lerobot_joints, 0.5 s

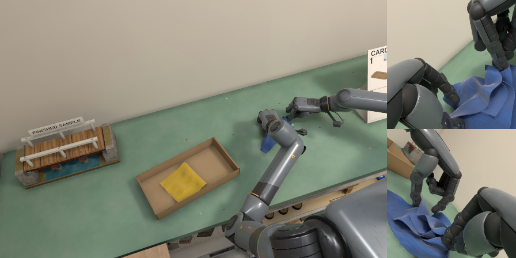R joints 39 72 -53 104 131 -18 -60, 602 -158 45, 31 42 -85, 49 70 52, 0, tips 9 46 122, 23 41 121, 6 46 64, -14 43 56. L joints 30 13 -49 97 -8 -67 50, 603 -61 41, 29 -7 -96, -93 23 -29, 10, tips 17 -28 123, 25 -65 125, 6 -44 75, -13 -40 67. Torso joints 654. Camera -50 464 1027, 60 -19 -77, -38 -92 -7
{"right_j1.pos": 39.1, "right_j2.pos": 72.2, "right_j3.pos": -52.9, "right_j4.pos": 104.3, "right_j5.pos": 130.9, "right_j6.pos": -17.9, "right_j7.pos": -60.1, "right_grip.pos": 0, "right_thumb_x.pos": 9.4, "right_thumb_y.pos": 46.2, "right_thumb_z.pos": 122.4, "right_index_x.pos": 22.9, "right_index_y.pos": 40.6, "right_index_z.pos": 121.2, "right_middle_x.pos": 5.6, "right_middle_y.pos": 45.8, "right_middle_z.pos": 63.6, "right_ring_x.pos": -13.5, "right_ring_y.pos": 42.6, "right_ring_z.pos": 56.1, "left_j1.pos": 30.2, "left_j2.pos": 12.6, "left_j3.pos": -49.1, "left_j4.pos": 96.9, "left_j5.pos": -8.3, "left_j6.pos": -66.8, "left_j7.pos": 50.4, "left_grip.pos": 10, "left_thumb_x.pos": 16.9, "left_thumb_y.pos": -28.0, "left_thumb_z.pos": 123.4, "left_index_x.pos": 25.1, "left_index_y.pos": -64.7, "left_index_z.pos": 124.8, "left_middle_x.pos": 5.6, "left_middle_y.pos": -43.9, "left_middle_z.pos": 74.7, "left_ring_x.pos": -13.1, "left_ring_y.pos": -39.8, "left_ring_z.pos": 67.1, "t1.pos": 654.3}

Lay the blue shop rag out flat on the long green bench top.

{"right_j1.pos": 39.1, "right_j2.pos": 72.2, "right_j3.pos": -52.9, "right_j4.pos": 104.4, "right_j5.pos": 130.9, "right_j6.pos": -17.9, "right_j7.pos": -60.1, "right_grip.pos": 1, "right_thumb_x.pos": 18.9, "right_thumb_y.pos": 61.4, "right_thumb_z.pos": 116.6, "right_index_x.pos": 22.6, "right_index_y.pos": 31.0, "right_index_z.pos": 116.3, "right_middle_x.pos": 5.6, "right_middle_y.pos": 45.0, "right_middle_z.pos": 63.6, "right_ring_x.pos": -13.4, "right_ring_y.pos": 42.5, "right_ring_z.pos": 56.4, "left_j1.pos": 30.0, "left_j2.pos": 13.5, "left_j3.pos": -49.9, "left_j4.pos": 97.9, "left_j5.pos": -8.2, "left_j6.pos": -67.1, "left_j7.pos": 51.2, "left_grip.pos": 0, "left_thumb_x.pos": 16.9, "left_thumb_y.pos": -34.7, "left_thumb_z.pos": 123.5, "left_index_x.pos": 24.7, "left_index_y.pos": -55.1, "left_index_z.pos": 124.9, "left_middle_x.pos": 5.6, "left_middle_y.pos": -43.9, "left_middle_z.pos": 74.8, "left_ring_x.pos": -13.1, "left_ring_y.pos": -39.7, "left_ring_z.pos": 67.2, "t1.pos": 654.3}
